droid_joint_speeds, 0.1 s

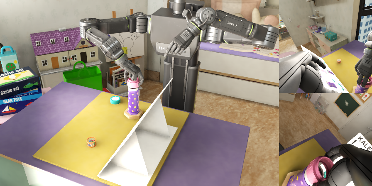R joints 94 47 -92 104 119 -64 -48, 456 -90 198, 0 0 -100, -17 99 0, 51, tips 14 7 104, 21 71 105, 4 70 105, -9 36 47, -18 35 42. L joints 111 55 -80 117 97 -65 67, 464 87 386, -11 -49 -87, -98 20 1, 38, tips 12 -5 104, 13 -74 105, 5 -37 62, -9 -34 55, -19 -33 49. Torso joints 698. Base. Camera 1560 408 868, -79 -33 -52, -39 92 0

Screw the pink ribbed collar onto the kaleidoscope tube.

[-0.05, 0.00, -0.01, 0.00, -0.04, 0.03, -0.02, 0.55, 0.000, 0.000, 0.000, 0.000, 0.000, 0.000, 0.000, 0.000, 0.000, 0.000, 0.000, 0.000, 0.000, 0.000, 0.000, 0.00, 0.00, 0.00, 0.00, 0.00, 0.00, 0.00, 0.53, 0.000, 0.000, 0.000, 0.000, 0.000, 0.000, 0.000, 0.000, 0.000, 0.000, 0.000, 0.000, 0.000, 0.000, 0.000, 0.000, 0.000, 0.000, 0.00]
